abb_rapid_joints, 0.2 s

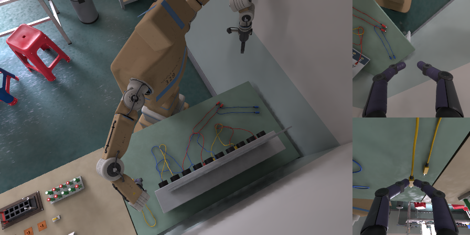R joints 68 84 -106 73 -75 18 -159, 114 -585 862, -35 23 -91, -55 -84 0, 6, tips 0 -12 146, 0 11 146. L joints 147 39 -123 121 -74 27 90, 364 299 1172, 20 6 -98, -26 97 0, 24, tips 0 21 146, 0 -20 146. Torso joints 576. Base. Camera 358 -555 2144, -14 31 -94, 90 43 1
T_ROB_R: MoveAbsJ [67.5,83.6,-106.2,73.1,-74.7,17.9,-159.3], vmax, fine, tool0;
T_ROB_R: g_MoveTo 6.3;
T_ROB_R: Set_thumb [0.0,-11.6,145.7];
T_ROB_R: Set_index [0.0,11.3,146.2];
T_ROB_L: MoveAbsJ [147.2,39.2,-122.9,121.4,-74.0,26.6,90.2], vmax, fine, tool0;
T_ROB_L: g_MoveTo 24.3;
T_ROB_L: Set_thumb [0.0,21.1,145.8];
T_ROB_L: Set_index [0.0,-19.8,146.1];
Set_torso [576.1];
Set_base [0.0,0.0,0.0];

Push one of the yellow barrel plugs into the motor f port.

T_ROB_R: MoveAbsJ [69.1,84.7,-105.2,74.1,-77.6,17.2,-159.8], vmax, fine, tool0;
T_ROB_R: g_MoveTo 0.0;
T_ROB_R: Set_thumb [0.0,6.9,136.2];
T_ROB_R: Set_index [0.0,-17.7,130.2];
T_ROB_L: MoveAbsJ [147.1,39.1,-122.9,121.3,-74.0,26.6,90.2], vmax, fine, tool0;
T_ROB_L: g_MoveTo 24.5;
T_ROB_L: Set_thumb [0.0,20.9,145.9];
T_ROB_L: Set_index [0.0,-19.3,146.0];
Set_base [0.1,0.1,0.0];
